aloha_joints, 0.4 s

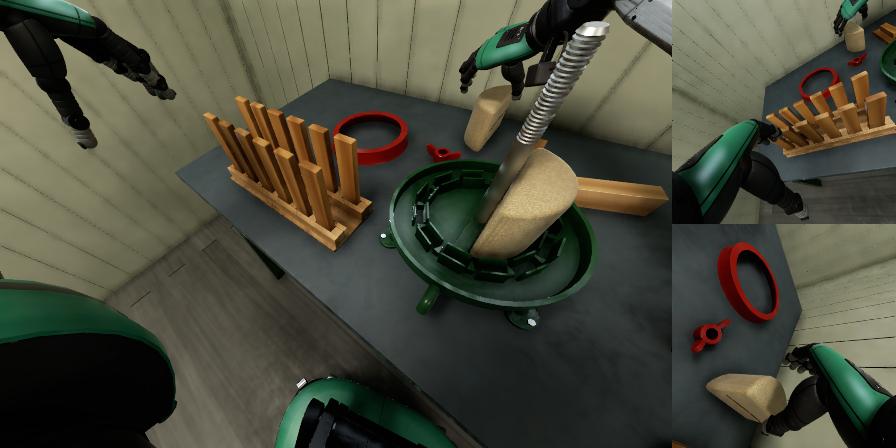R joints 103 8 -64 38 75 -54 -57, 815 -46 129, 50 -18 -85, 33 94 0, 86, tips 15 -4 125, 21 97 126, 4 97 125, -13 97 121, -28 98 106. L joints 19 71 56 127 88 -113 22, 378 402 275, 0 0 -100, -100 0 0, 96, tips 15 12 123, 21 -106 124, 4 -106 125, -13 -107 122, -28 -104 102. Torso joints 108. Base. Camera 216 35 385, 52 32 -79, 37 -92 -13
[0.334, 1.241, 0.971, 2.213, 1.534, -1.973, 0.392, 1.00, 0.015, 0.012, 0.123, 0.021, -0.106, 0.124, 0.004, -0.106, 0.125, -0.013, -0.107, 0.122, -0.028, -0.104, 0.102, 1.805, 0.142, -1.120, 0.670, 1.303, -0.948, -0.989, 0.90, 0.015, -0.004, 0.125, 0.021, 0.097, 0.126, 0.004, 0.097, 0.125, -0.013, 0.097, 0.121, -0.028, 0.098, 0.106, 0.108, 0.000, 0.000, 0.000]

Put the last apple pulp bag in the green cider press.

[0.339, 1.248, 0.974, 2.209, 1.540, -1.974, 0.394, 1.00, 0.015, 0.012, 0.123, 0.021, -0.106, 0.124, 0.004, -0.106, 0.125, -0.013, -0.107, 0.122, -0.028, -0.104, 0.102, 1.762, 0.137, -1.157, 0.639, 1.334, -0.877, -1.026, 0.90, 0.015, -0.004, 0.125, 0.021, 0.097, 0.126, 0.004, 0.097, 0.125, -0.013, 0.097, 0.121, -0.028, 0.098, 0.106, 0.106, 0.000, 0.000, 0.001]
